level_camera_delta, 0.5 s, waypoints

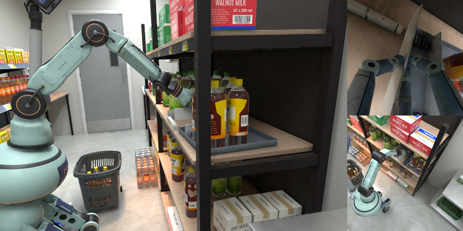R 144 236 1094, 81 58 9, 11 0 -99, 0, tips 0 -10 146, 5 3 145, -5 4 146. Base. Camera 1204, -1 24 97, 100 4 0

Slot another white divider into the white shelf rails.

R470510599500500500536t500527482i469481469m531481469 B500500500
